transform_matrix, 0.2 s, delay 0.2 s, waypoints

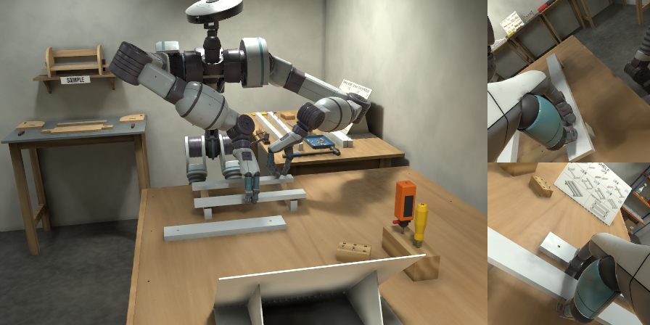R 627 61 859, 0 -3 -100, 100 -3 0, 41, tips 21 27 153, 30 88 154, 6 89 154. L 446 216 876, 0 0 -100, 0 100 0, 8, tips 22 -43 153, 29 -72 155, 6 -73 154. Base. Camera 2153 -198 1496, -94 15 -31, 16 99 -3
right matrix: 0.033 0.999 -0.002 0.627 0.999 -0.033 -0.029 0.061 -0.029 -0.001 -1.000 0.859; gripper: 0.041; thumb: 0.021 0.027 0.153; index: 0.030 0.088 0.154; middle: 0.006 0.089 0.154
left matrix: -1.000 -0.001 0.001 0.446 -0.001 1.000 0.002 0.216 -0.001 0.002 -1.000 0.876; gripper: 0.008; thumb: 0.022 -0.043 0.153; index: 0.029 -0.072 0.155; middle: 0.006 -0.073 0.154
base: 0.000 0.000 0.000

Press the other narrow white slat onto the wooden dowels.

right matrix: 0.034 0.999 -0.002 0.626 0.999 -0.034 -0.029 0.061 -0.029 -0.001 -1.000 0.859; gripper: 0.026; thumb: 0.022 0.032 0.152; index: 0.030 0.084 0.153; middle: 0.006 0.085 0.153
left matrix: -1.000 0.001 -0.001 0.445 0.001 1.000 -0.008 0.218 0.001 -0.008 -1.000 0.869; thumb: 0.022 -0.044 0.153; index: 0.030 -0.073 0.154
